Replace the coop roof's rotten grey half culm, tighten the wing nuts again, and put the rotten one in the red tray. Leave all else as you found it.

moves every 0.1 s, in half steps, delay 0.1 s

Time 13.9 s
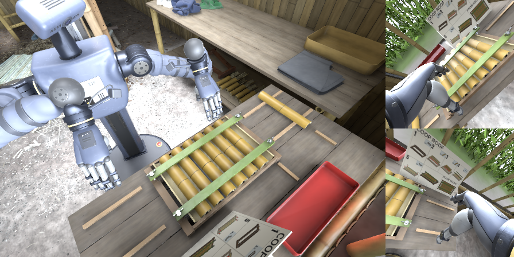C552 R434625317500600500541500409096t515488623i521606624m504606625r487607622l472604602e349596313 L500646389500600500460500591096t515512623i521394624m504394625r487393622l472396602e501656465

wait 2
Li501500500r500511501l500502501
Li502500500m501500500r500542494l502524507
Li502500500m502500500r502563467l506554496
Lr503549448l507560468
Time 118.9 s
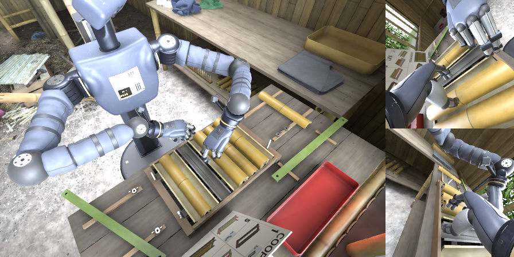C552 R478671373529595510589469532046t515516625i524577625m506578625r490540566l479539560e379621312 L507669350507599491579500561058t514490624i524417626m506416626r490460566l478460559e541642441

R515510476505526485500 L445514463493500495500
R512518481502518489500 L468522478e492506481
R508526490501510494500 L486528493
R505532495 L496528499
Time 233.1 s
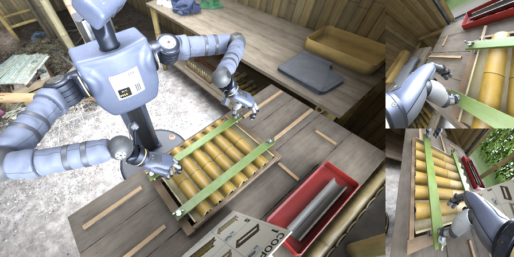C552 R463672333500600500600500504061t521507624i524584625m506584625r490540566l478539559e361612312 L542672401500600500400500509055t520486625i524416626m506416625r490460566l479461559e540629483

R465500473500494500500t493504500e462504504 L529500530500498500500t496505500
R457502491500494500500t493500500 L540500514502498500500t495502500
R456502512500494500500t494496500 L544498496502498500500t494499500
R466502530500494500500t497494500 L536498478500498500500t494496500
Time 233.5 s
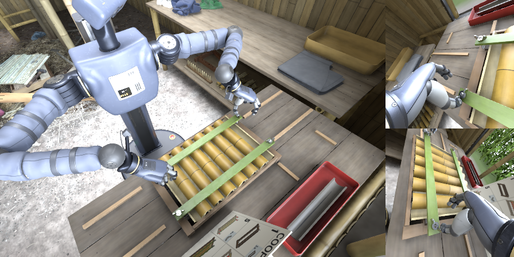C552 R456672329500600500600500508052t514516624i524584625m506584625r490540566l478539559e353613313 L549672406500600501400500508065t518496624i524416626m506416625r490460566l479461559e538627488

R483502541500494500500t500493500 L523500466500496498500t496494500
R503500542t502494500 L505500460500496498500t500493500
R523500538500496500500t504496500 L487500460t503493500
R536500525500494500500 L469500470498498500500t506494500
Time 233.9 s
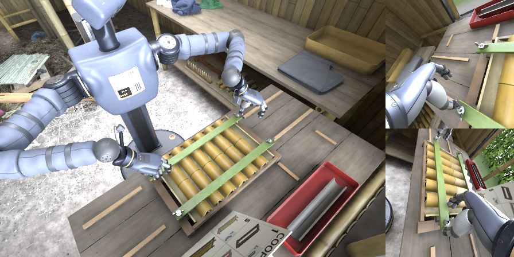C552 R453672336500600500599500511059t510509624i524584625m506584625r490540566l478539559e353613313 L552672401500600501400500506062t509493624i524416626m506416625r490460566l479461559e540630482

R543500509502494500500t506501501e546496494 L458502485498496500500t507498500
R539500489502494500500t505504501e536496496 L457502508500496500500t507502501
R531500473t503507501 L463502525t505505501
R514498462500496498500t501508500 L478502532500498500500t502506501
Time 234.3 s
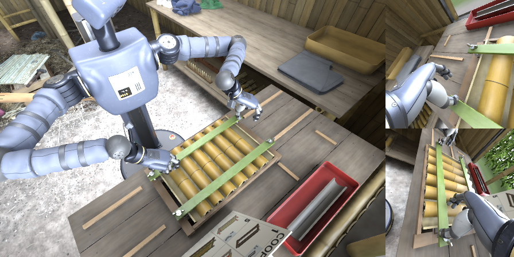C552 R461672338499600501599500516066t517503624i524584625m506584625r490540566l478539559e361612312 L545672397500600500400500504053t516484624i524416626m506416625r490460566l479461559e541633476

R497498458498494498500t496508500 L493502532t499506500
R477500462498494500500t495506500 L501500524t497505500
R461502474500494500500t493502500 L504500518502498500500t495504499
R456502494500494500500t493498500 L502500510t495503499
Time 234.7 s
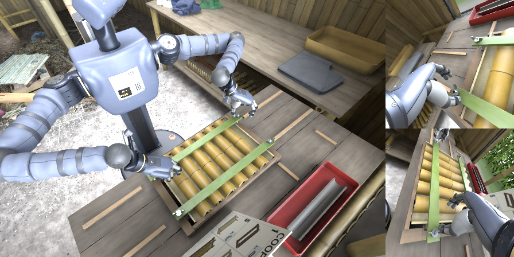C552 R460672331500600500598500520053t519515625i524584625m506584625r490540566l478539559e358614312 L543672404500600500400500502060t520491625i524416626m506416625r490460566l479461559e540630482

R458502514500494500500t495495500 L501500504500500500500t494501500
R471502527500494500500t498494500 L500498502t495499500
R484502530t501493500e490496502 Lt495498500
R494500526500498500500e502492502 Lt496497500
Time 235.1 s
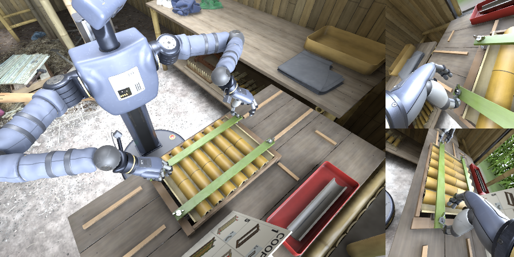C552 R453672333500600500597500524055t511514624i524584625m506584625r490540566l478539559e352615313 L543673405500600500400500502063t516494624i524416626m506416625r490460566l479461559e540630483

R498500519500498500500t504495500 Lt497496500
R501500512t505497500 Lt498496500
Rt506499500 Lt498496500
Rt505501500 Lt499496500
